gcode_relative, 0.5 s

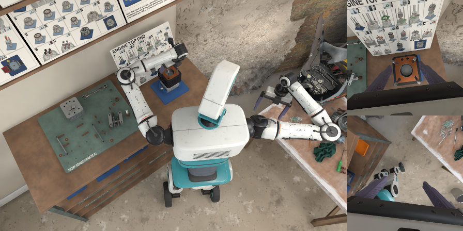R 196 -388 179, -18 10 -98, -50 -87 0, 128. L 533 135 218, 34 20 -92, 50 -86 0, 96. Base. Camera -411 228 1465, 44 -6 -89, -10 -99 2

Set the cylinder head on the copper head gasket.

T2 G91 G1 X0.9 Y0.6 Z75.0
